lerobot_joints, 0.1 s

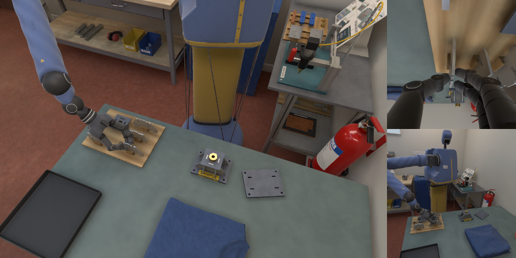R joints 92 82 -123 111 -35 19 -43, 587 -431 80, 15 61 -78, -95 30 5, 8, tips 0 -15 177, 15 16 178, -15 16 178. Torso joints 837. Camera 1109 -110 941, -58 -2 -81, -4 100 0
{"j1.pos": 92.2, "j2.pos": 81.7, "j3.pos": -123.1, "j4.pos": 111.3, "j5.pos": -34.8, "j6.pos": 18.8, "j7.pos": -42.9, "grip.pos": 5, "thumb_x.pos": 0.0, "thumb_y.pos": -14.7, "thumb_z.pos": 176.9, "index_x.pos": 15.2, "index_y.pos": 15.8, "index_z.pos": 178.0, "middle_x.pos": -15.2, "middle_y.pos": 15.8, "middle_z.pos": 178.0, "t1.pos": 836.6}

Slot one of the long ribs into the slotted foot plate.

{"j1.pos": 91.9, "j2.pos": 81.6, "j3.pos": -123.3, "j4.pos": 111.2, "j5.pos": -34.2, "j6.pos": 18.4, "j7.pos": -42.9, "grip.pos": 0, "thumb_x.pos": 0.0, "thumb_y.pos": -8.7, "thumb_z.pos": 176.9, "index_x.pos": 15.2, "index_y.pos": 10.8, "index_z.pos": 178.0, "middle_x.pos": -15.2, "middle_y.pos": 10.8, "middle_z.pos": 178.0, "t1.pos": 836.7}
